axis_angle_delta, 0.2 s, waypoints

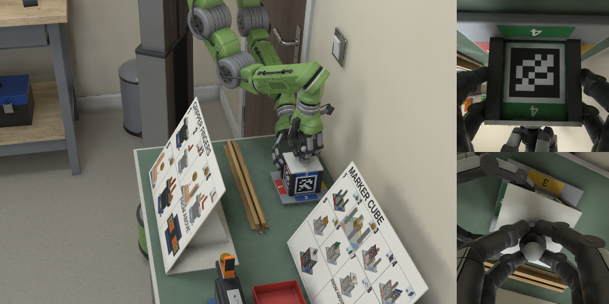R 486 -428 932, 0 0 -100, 79 -61 0, 4, tips 18 -10 147, 18 10 146, -18 11 146, -18 -11 146. L 466 -396 869, 42 -75 -50, 87 49 0, 91, tips 18 55 148, 18 -52 147, -18 -48 147, -18 50 147. Base. Camera 697 -1882 2025, -23 76 -60, 95 30 2

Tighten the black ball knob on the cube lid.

right position: 0.0 0.0 0.0; rotation: -0.02 0.01 -1.00 22.8; gripper: 0.0; thumb: 0.0 0.3 -0.2; index: 0.0 -0.5 -0.2; middle: 0.0 -0.4 -0.2; ring: 0.0 0.5 -0.2
left position: 0.0 0.1 0.1; rotation: 0.95 -0.32 0.02 0.4; gripper: 7.6; thumb: 0.0 -1.0 0.1; index: 0.0 2.0 -0.1; middle: 0.0 1.6 -0.1; ring: 0.0 -1.9 -0.1
base: -0.1 0.0 0.0
